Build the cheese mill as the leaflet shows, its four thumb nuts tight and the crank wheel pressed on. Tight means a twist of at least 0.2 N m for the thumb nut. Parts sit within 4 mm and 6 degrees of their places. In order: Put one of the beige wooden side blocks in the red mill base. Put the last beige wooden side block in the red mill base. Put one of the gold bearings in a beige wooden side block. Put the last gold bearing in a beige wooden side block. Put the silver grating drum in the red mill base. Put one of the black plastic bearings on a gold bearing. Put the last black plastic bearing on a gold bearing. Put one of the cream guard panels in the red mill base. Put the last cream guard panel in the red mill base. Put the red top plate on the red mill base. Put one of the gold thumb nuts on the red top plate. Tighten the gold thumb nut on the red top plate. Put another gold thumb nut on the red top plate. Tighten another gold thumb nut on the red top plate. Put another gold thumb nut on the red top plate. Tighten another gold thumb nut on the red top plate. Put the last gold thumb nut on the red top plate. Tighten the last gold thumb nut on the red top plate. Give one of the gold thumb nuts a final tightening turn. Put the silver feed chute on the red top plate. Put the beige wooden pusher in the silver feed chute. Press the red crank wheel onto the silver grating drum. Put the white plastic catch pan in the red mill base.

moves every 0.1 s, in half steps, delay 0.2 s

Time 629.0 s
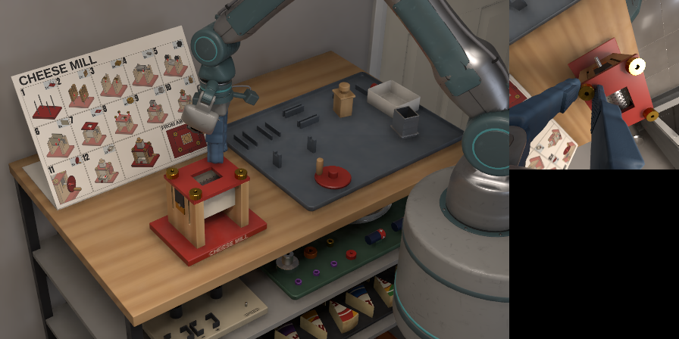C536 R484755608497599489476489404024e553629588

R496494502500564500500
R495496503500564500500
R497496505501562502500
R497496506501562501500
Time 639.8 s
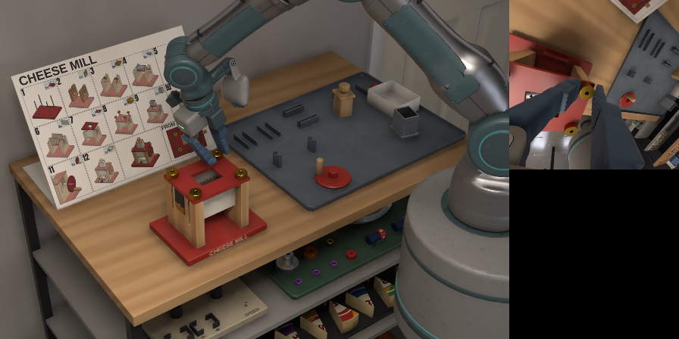C536 R487754614525594522570466563024e544635581

R506520499501510498500
R506518499501508498500
R506520499501508498500
R506520499501510498500
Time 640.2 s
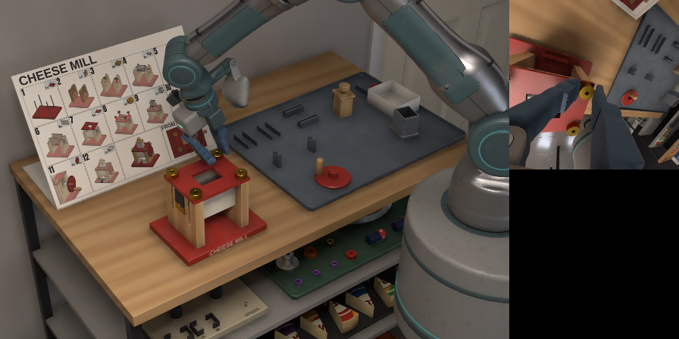C536 R487754613526594521573466559024e544635581

R506520499501512498500
R507520497501518498500
R506520497501522498500
R506520497501522498500
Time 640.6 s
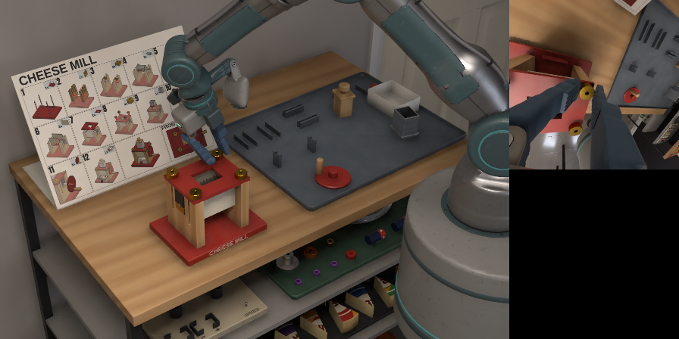C536 R487754613527594519577467554024e543636582

R506520496501522498500
R506520496502522496500
R506520496501524496500
R506520496501524496500
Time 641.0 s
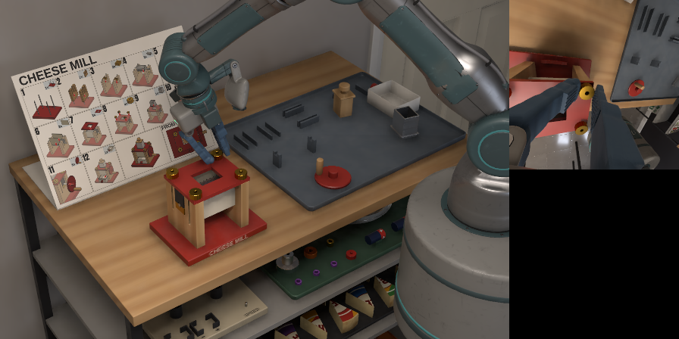C536 R488754613530594515584467542024e542637583

R505518497501520496500
R505520497501514498500
R504520499500510498500
R504520499500508498500
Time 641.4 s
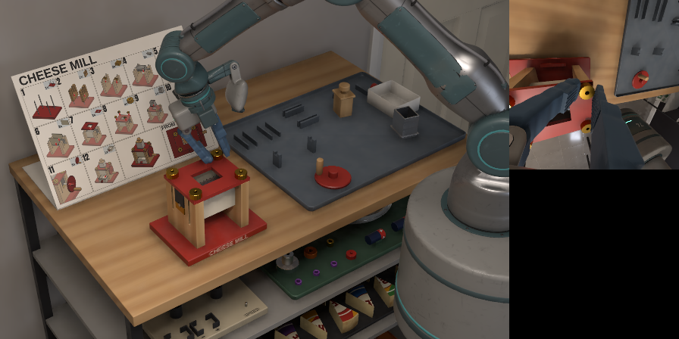C536 R488754612532594511589466531024e542638584

R504520499500508498500
R504520499500510498500
R505520497500512498500
R505520497500516498500
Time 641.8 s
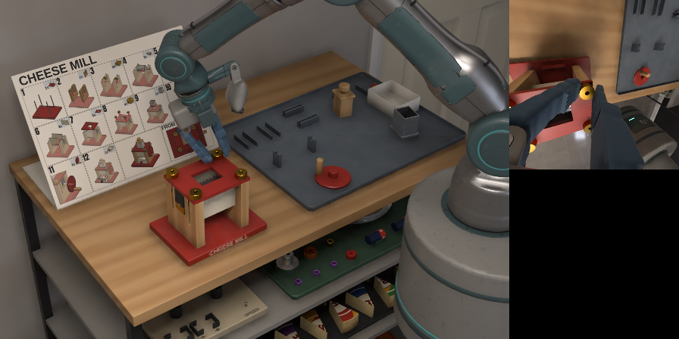C536 R488754612532594509590467527024e541638585

R505520497500520498500
R504520496500522496500
R504520496500522496500
R504520496500522498500
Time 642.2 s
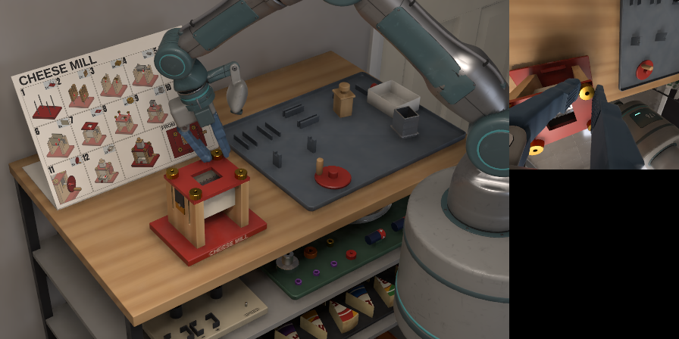C536 R488754612533594506593467516024e541639586

R504520496500520498500
R504520496500514498500
R504518498500510498500
R504520498500510498500
